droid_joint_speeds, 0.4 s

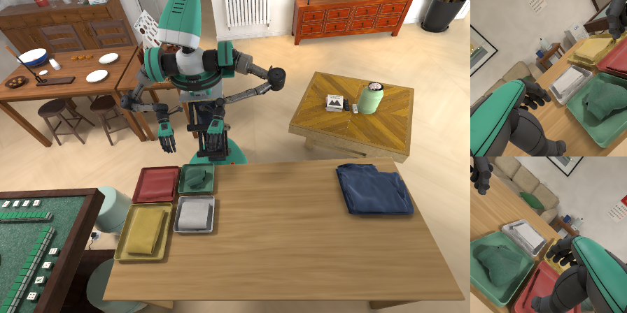R joints 24 49 -39 137 12 -69 49, 451 -109 187, 33 8 -94, 91 22 34, 69, tips 15 5 124, 21 89 125, 4 89 125, -13 90 121, -27 91 108. L joints 74 64 -90 136 15 -61 77, 454 111 189, 33 -8 -94, -91 23 -34, 70, tips 15 -4 124, 21 -89 125, 4 -89 125, -12 -89 121, -27 -88 109. Torso joints 291. Base. Camera 1257 325 1108, -61 -8 -79, -1 100 -9

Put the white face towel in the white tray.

done
